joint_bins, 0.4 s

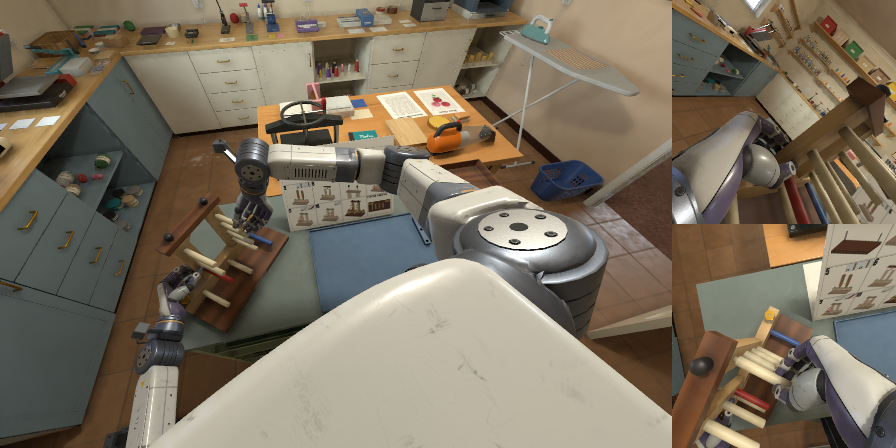R joints 58 33 -66 98 63 -80 129, 549 -49 1093, -6 75 -66, 37 -60 -71, 10, tips 15 35 124, 22 60 125, 4 60 125, -13 55 122, -28 57 110. L joints -1 17 -16 83 -49 17 149, 561 117 995, 40 -91 -11, -92 -40 -2, 16, tips 19 -33 124, 22 -64 127, 4 -64 126, -13 -63 122, -27 -59 108. Torso joints 909. Base. Camera 104 -44 1609, 45 -34 -82, -61 -79 0

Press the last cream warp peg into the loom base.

128 128 128 128 128 128 128 66 127 108 133 128 142 130 127 139 131 128 140 128 129 136 128 128 128 128 128 128 128 128 3 128 128 128 128 128 128 128 128 128 128 128 128 128 128 128 128 128 128 128
